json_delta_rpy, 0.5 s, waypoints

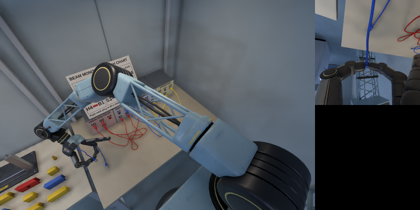R 604 295 162, -63 -33 -70, 36 -93 11, 6, tips 0 -18 157, 30 123 158, 0 12 161, -30 126 155. Camera 142 217 952, 51 -42 -75, -64 -77 0

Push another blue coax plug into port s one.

{"arm": {"position": {"x": -3.9, "y": -23.6, "z": 132.8}, "rotation": {"roll": -0.8, "pitch": 11.6, "yaw": 45.2}, "grip": 0.00, "thumb": {"thumb_x": 0.0, "thumb_y": 15.6, "thumb_z": -9.6}, "index": {"index_x": 0.0, "index_y": -0.2, "index_z": 0.2}, "middle": {"middle_x": 0.0, "middle_y": -25.8, "middle_z": -18.0}}}
